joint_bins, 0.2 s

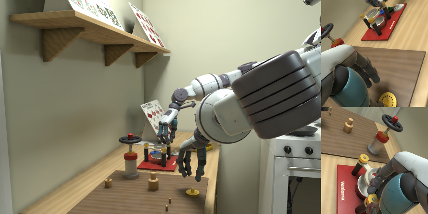R joints 96 49 -99 86 109 -43 -41, 750 -198 115, -1 0 -100, 40 92 -1, 17, tips 21 38 154, 34 75 155, 9 75 155. L joints 80 62 -94 129 34 -51 51, 528 151 87, 0 1 -100, -85 53 0, 40, tips 21 -28 153, 34 -88 154, 9 -88 154. Torso joints 525. Base. Camera 281 1089 457, 37 -92 -12, -93 -37 -1

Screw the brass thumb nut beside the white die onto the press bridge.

144 131 103 144 90 153 204 4 129 128 128 128 128 128 128 128 128 128 128 128 128 128 128 128 85 128 128 128 128 128 128 128 128 128 127 128 128 128
